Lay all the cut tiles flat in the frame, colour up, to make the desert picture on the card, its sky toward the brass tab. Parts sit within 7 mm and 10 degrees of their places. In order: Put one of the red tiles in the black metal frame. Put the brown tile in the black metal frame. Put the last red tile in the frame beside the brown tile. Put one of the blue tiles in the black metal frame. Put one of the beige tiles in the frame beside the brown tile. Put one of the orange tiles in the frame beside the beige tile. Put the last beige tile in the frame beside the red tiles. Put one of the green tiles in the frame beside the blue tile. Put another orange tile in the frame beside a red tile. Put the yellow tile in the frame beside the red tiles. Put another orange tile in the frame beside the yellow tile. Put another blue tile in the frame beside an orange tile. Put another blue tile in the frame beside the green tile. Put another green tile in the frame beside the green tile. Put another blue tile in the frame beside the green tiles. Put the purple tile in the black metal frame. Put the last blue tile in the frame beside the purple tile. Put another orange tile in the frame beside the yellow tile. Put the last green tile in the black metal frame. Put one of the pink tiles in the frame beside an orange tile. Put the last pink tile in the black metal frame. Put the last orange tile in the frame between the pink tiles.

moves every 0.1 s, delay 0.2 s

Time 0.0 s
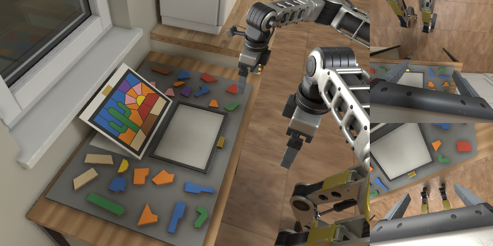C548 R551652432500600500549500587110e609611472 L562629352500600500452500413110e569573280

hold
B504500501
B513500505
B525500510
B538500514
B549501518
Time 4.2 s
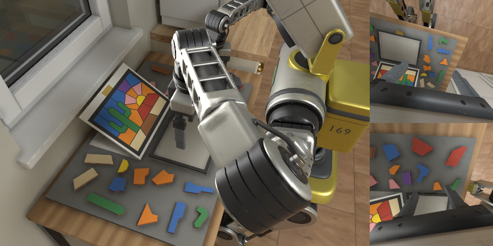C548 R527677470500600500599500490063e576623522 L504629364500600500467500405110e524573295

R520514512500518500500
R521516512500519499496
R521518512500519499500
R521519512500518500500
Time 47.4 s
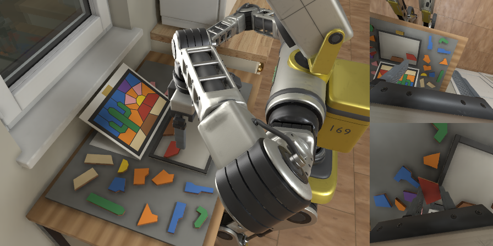C548 R511694459501600501522501402040e561641513 L504629364500600500467500405110e524573295

R492499478499481500500
R492500479499481500500
R492501478500481500500
R491500477500480500500
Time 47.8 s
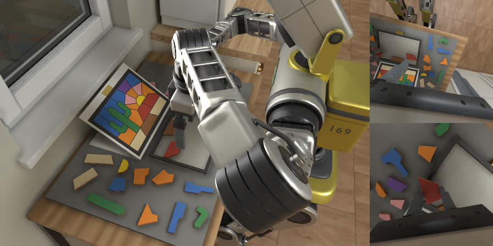C548 R508694450500600501549500413040e552642508 L504629364500600500467500405110e524573295

R491500477500480500500
R492501477500481500500
R491502475500481500500
R490502474499480500500
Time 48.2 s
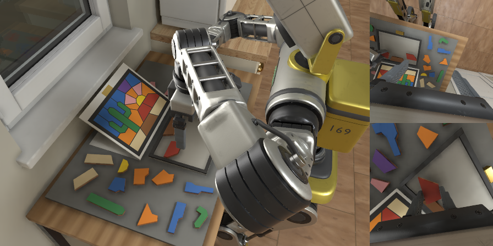C548 R505694440501600501572500431040e544643501 L504629364500600500467500405110e524573295

R491502474499481500500
R492502474500482500500
R493502476500485501500
R493503480500489501500
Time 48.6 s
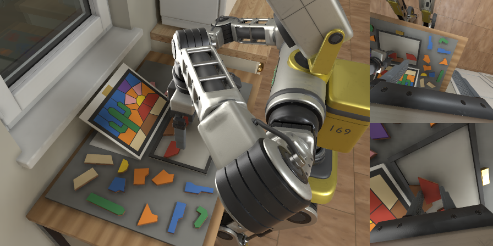C548 R501695429501600501589500454040e536643493 L504629364500600500467500405110e524573295

R494505482500494500500
R494506483
R496506488
R498505494
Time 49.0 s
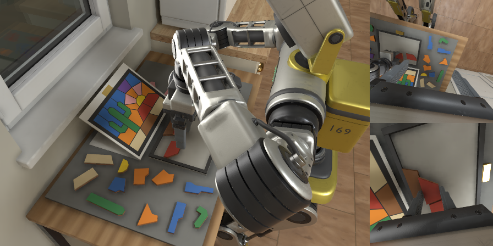C548 R498697420500600501595500467040e531643485 L504629364500600500467500405110e524573295

R499503497
hold
hold
hold
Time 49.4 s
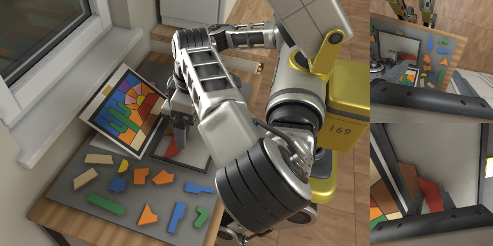C548 R497699417500600501594500467040e529644481 L504629364500600500467500405110e524573295

hold
R499501499
R499502498
R500502499499499500500
R500502500
R500502500500500500500
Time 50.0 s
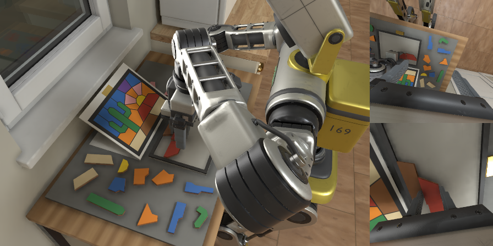C548 R497700417500600501595500467040e529644481 L504629364500600500467500405110e524573295

R500502500
R500501500
R499501500
hold
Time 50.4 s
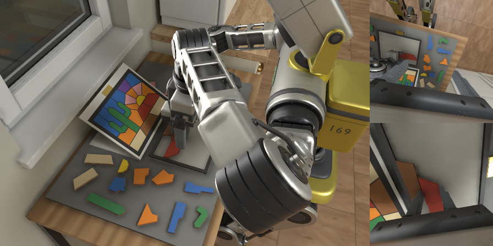C548 R497700417500600500595500468040e529645481 L504629364500600500467500405110e524573295

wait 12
R501500500
hold
R501499500
hold
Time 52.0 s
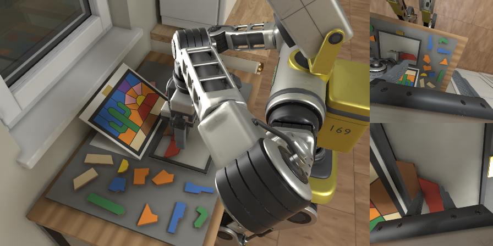C548 R497701417500600500595500468040e529645481 L504629364500600500467500405110e524573295

hold
R500500500500500500506
hold
hold
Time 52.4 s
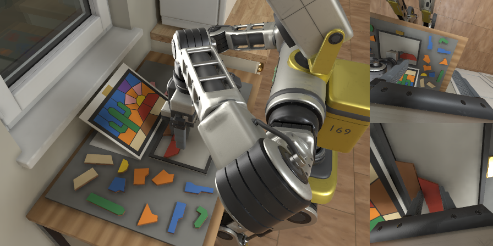C548 R497700417500600500595500468040e529645481 L504629364500600500467500405110e524573295

hold
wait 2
R500494500
R502486501
R506480510500498500500
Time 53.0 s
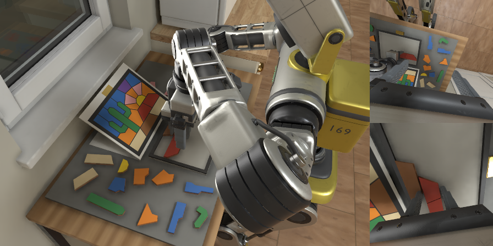C548 R497700417500600500595500468046e529645481 L504629364500600500467500405110e524573295

R512478520500496500500
R518479530500491500500
R522483536500487500505
R524487538500484500500
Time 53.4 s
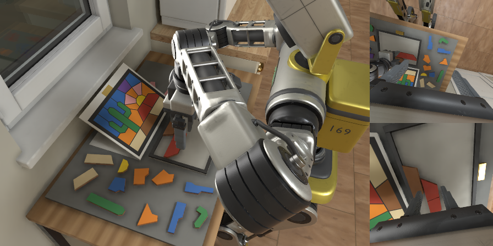C548 R500693421500600500596500470046e531641486 L504629364500600500467500405110e524573295

R524488539500482499504
R524489539500481499500
R523490539500481499504
R522492538500481500500
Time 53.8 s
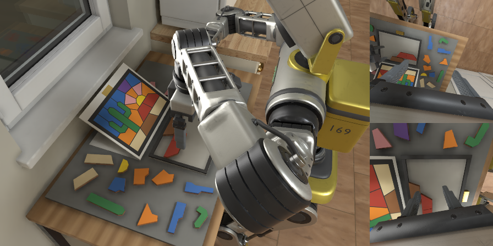C548 R509686437499600500600501493055e542637502 L504629364500600500467500405110e524573295

R522493538500481500505
R523494539501481500500
R524495539501481499504
R525495540500481499500
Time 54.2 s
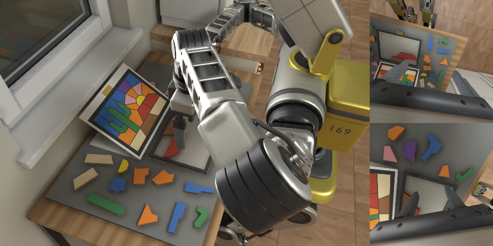C548 R519682454499600499598501521064e559632514 L504629364500600500467500405110e524573295

R525494541500481499504
R524494542500482500500
R523495542500484500505
R520496538501487500500
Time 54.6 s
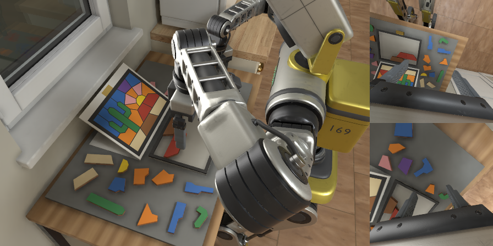C548 R529680471500600500588500547072e581627522 L504629364500600500467500405110e524573295

R517497533501490500504
R514498526500494499500
R510499519
R506499513
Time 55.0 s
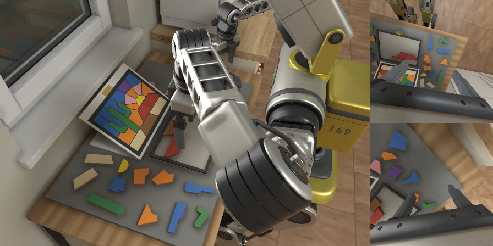C548 R538678488499600500577501564081e601622523 L504629364500600500467500405110e524573295

R504500509
hold
hold
hold
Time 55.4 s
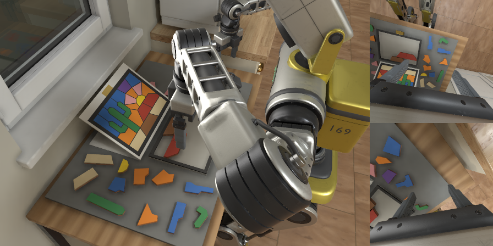C548 R541678494500600499575500566081e608620521 L504629364500600500467500405110e524573295

hold
L499501499500498500500
L497501496500494500500
L494502493500490501500
L492503491500486502500
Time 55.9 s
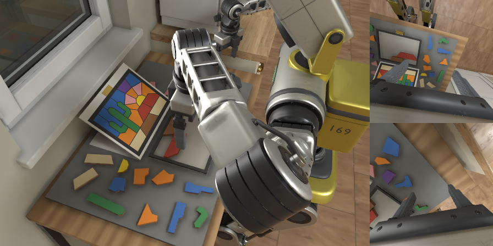C548 R541678494500600500576500565081e608620521 L504629364500600500468500405110e524573295

L491505488500482502500
L489506485501479502500e509505490
L488507483501476502500
L488508481501472502500
